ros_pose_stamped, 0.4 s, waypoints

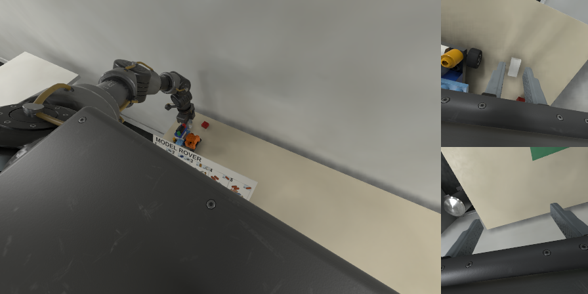R 357 -478 549, 0 0 -100, 0 100 0, 110. L 500 488 23, 0 0 -100, 98 20 0, 29. Base. Head 32 62. Camera 105 34 831, 40 25 -88, 53 -85 0
right_pose: {position: {x: 0.3573, y: -0.4779, z: 0.5493}, orientation: {x: 0.000, y: -1.000, z: -0.001, w: 0.000}}
right_gripper: {position: 0.1100}
left_pose: {position: {x: 0.4996, y: 0.4880, z: 0.0226}, orientation: {x: -0.632, y: -0.775, z: -0.001, w: 0.000}}
left_gripper: {position: 0.0293}
base: {forward: 0.0000, left: 0.0000, turn_left: 0.000}
head: {pan: 0.557, tilt: 1.080}

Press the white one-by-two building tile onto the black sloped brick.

right_pose: {position: {x: 0.3571, y: -0.4779, z: 0.5494}, orientation: {x: 0.000, y: -1.000, z: -0.001, w: 0.000}}
left_pose: {position: {x: 0.4993, y: 0.4872, z: 0.0136}, orientation: {x: -0.632, y: -0.775, z: 0.001, w: 0.000}}
base: {forward: 0.0004, left: 0.0000, turn_left: -0.001}
head: {pan: 0.546, tilt: 1.080}
